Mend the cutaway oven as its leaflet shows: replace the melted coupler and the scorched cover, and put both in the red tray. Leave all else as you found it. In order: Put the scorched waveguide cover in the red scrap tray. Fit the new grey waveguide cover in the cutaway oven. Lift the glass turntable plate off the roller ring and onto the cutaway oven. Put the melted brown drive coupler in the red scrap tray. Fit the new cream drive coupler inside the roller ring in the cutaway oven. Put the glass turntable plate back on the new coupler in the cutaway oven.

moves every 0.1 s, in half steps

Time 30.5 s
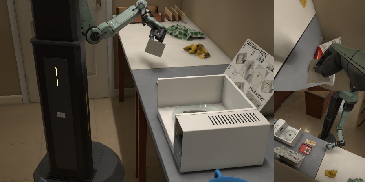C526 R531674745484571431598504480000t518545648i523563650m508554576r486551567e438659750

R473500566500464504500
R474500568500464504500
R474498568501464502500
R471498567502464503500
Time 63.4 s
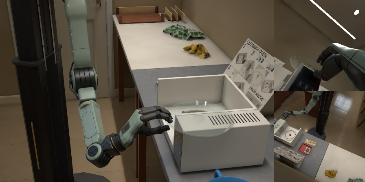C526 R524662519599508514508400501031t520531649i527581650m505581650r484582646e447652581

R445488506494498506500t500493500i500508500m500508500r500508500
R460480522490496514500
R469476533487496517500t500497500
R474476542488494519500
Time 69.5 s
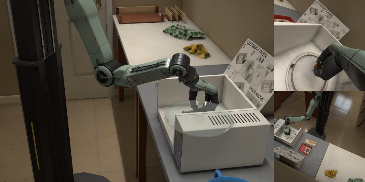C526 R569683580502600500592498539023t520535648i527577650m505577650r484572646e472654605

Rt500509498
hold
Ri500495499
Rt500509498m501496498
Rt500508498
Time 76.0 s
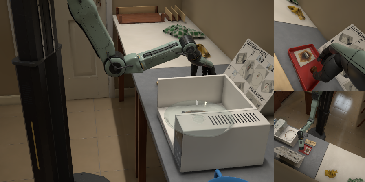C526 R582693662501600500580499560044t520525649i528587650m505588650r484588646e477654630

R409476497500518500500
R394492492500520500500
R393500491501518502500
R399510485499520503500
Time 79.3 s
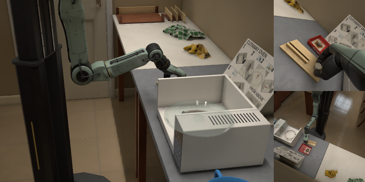C526 R549702658501600500592499539025t520534649i528579650m505577650r484575646e440662626

hold
Rt501511497i499492498m500497499r500498500
R500498500t501509498r500498500
R500484500t501510498
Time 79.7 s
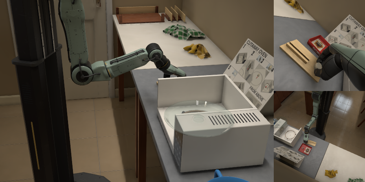C526 R549702658500600500592499539023t520536648i527579650m505577650r484573646e440662626

R501470502
R502464499t501509498i500492498
R502464499t501508498i500493498
R499466503
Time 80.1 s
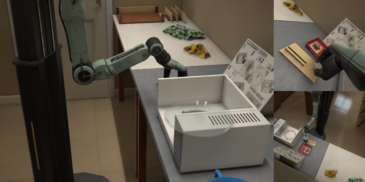C526 R549695658501600500592499539023t520535648i527579650m505577650r484572646e441662626

R498468504t501507498m501498499
R499480503i500494499m501499500
hold
hold
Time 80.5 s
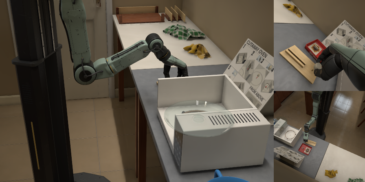C526 R549691658501600500592499539024t520535648i528579650m506577650r484572646e443662626

Rm500498499
Rt501507499
hold
hold
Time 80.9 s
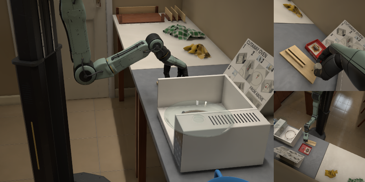C526 R549691658501600500592499539024t520535649i528579650m505577650r484572646e443662626

Rm500499500
Rt501506499i499495499
hold
hold
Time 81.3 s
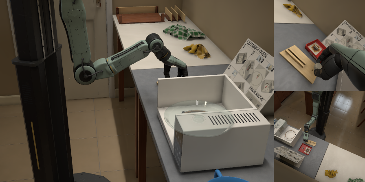C526 R549691658501600500592499539024t520535649i527579650m505577650r484572646e443662626

R508462479500500496500t501505499
R515426456498500489500i500495499m500499500
R516412446497500488500
R514414447496502490500
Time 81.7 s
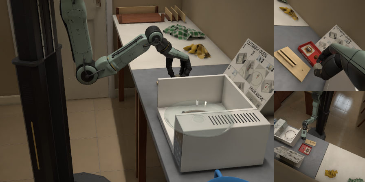C526 R552675649508600499592493539024t520535649i527579651m505577650r484572646e446662626

R514414447496502490500t501506498i500495498
R512416443495502489500
R511420437495502489500t501505499
R509428431495502489500t501507498i500494498
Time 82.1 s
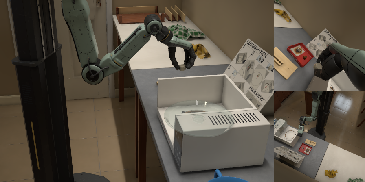C526 R555660638516599497592487538024t520535648i528579650m505577650r484572646e453661625

R509436424496504490500t501510498i500493498m500498499
R512444417496506493500t501511497i499493498
R516462412496506498500t501512497i499492498m500497499
R517482410497508502500
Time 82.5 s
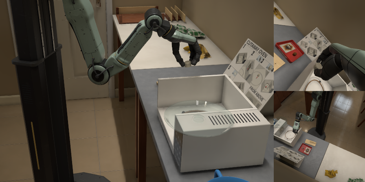C526 R557648620521598494592482535023t520535648i527579650m505577650r484572646e462659620

R516512412499510506500
R518540418501510509500
R522558425504512510500
R529564428504512510500
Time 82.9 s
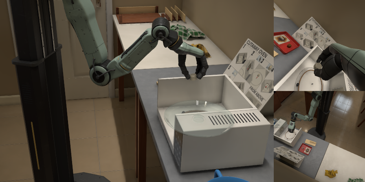C526 R562657599513599495596488527023t520535648i527579650m505576650r484572646e465658614

R529572433504512510500
R525576438506512510500
R518576442506512510500
R514574447504510510500
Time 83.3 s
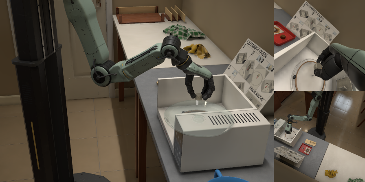C526 R566671587505600499598495519023t520535648i527579650m505576650r484572646e467657610

R512566455503508508500
R511554465501508506500
R506532482
hold
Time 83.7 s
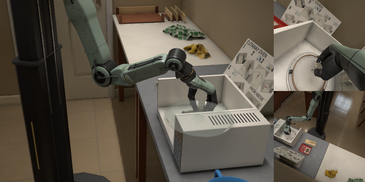C526 R568683579500600500599500514023t520535648i527579650m505576650r484572646e468656608

Rt501509498i500493498m500498499
Rt501507499i500494499m500499500
R501500502500500500500
hold
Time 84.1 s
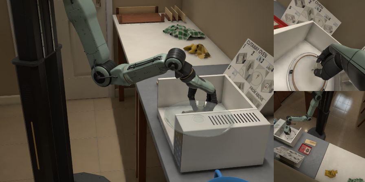C526 R568683580501600500599500514024t520535649i528579650m505577650r484572646e468656608

R502514499
R501536497t501506498
R501544497t501505499i500495499
R503538498m500499499
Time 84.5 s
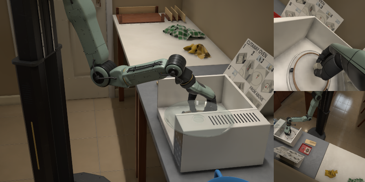C526 R569690579500600500599500514024t520535649i528579650m505577650r484572646e467656609

R503528498
R502518499i499495499
R501512497
R500510500
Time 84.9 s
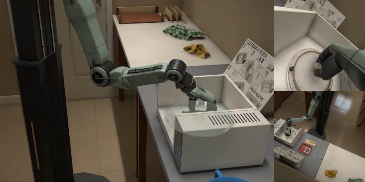C526 R569694579500600500599500514024t520535649i527579650m505577650r484572646e466657609

R500510500
R502510499
R502510499
R499510498
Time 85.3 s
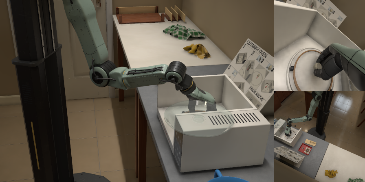C526 R569696579501600500599499514024t520534649i527578650m505576649r484572646e466657609

R499510498
Rt500507498
Rt500508498i500494499m500498500
Ri500494498
Rt500509498
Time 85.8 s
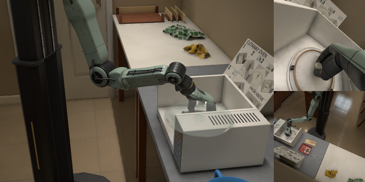C526 R569697579501600500599499514023t520535648i527578650m505575650r484572646e466657610

R500502500t500507498i500495498m501500499
R500498500t500505499
R502492499i500496499
R502488499t500503499i499496499
R500484500
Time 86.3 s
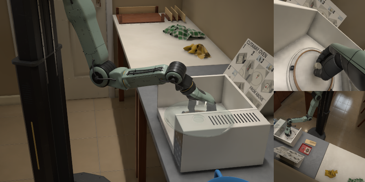C526 R569696579500600500599500514025t520534649i528579650m506576649r484572646e466657610

R499482498t499504499i500497499
R501478497m500500501
R501472497i500497500
R501462497t500501500r500504500
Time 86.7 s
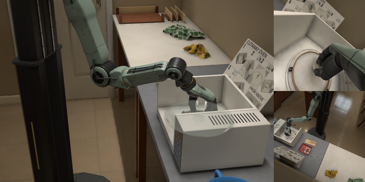C526 R569691578501600500599499514020t520537648i528576649m506576650r484572646e467656609

R500452500
R498458501t500499501
R498480501t500501500m500499499
Rt500499501m499499500
